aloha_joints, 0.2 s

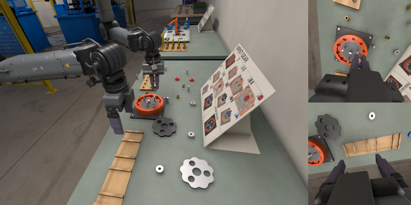R joints -24 13 -15 123 44 -98 -24, 270 -255 157, 0 0 -100, 0 -100 0, 94. L joints -3 5 -43 100 18 -95 120, 323 27 121, 0 1 -100, 100 8 0, 11. Torso joints 680. Base. Camera 465 -614 506, -19 78 -59, 98 18 -7
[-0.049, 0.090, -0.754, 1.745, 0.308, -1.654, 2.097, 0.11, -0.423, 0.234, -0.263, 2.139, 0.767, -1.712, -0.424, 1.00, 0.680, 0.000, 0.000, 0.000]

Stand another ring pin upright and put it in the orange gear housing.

[-0.041, 0.097, -0.876, 1.748, 0.343, -1.655, 2.183, 0.00, -0.423, 0.233, -0.263, 2.140, 0.767, -1.711, -0.425, 1.00, 0.680, 0.000, 0.000, 0.000]
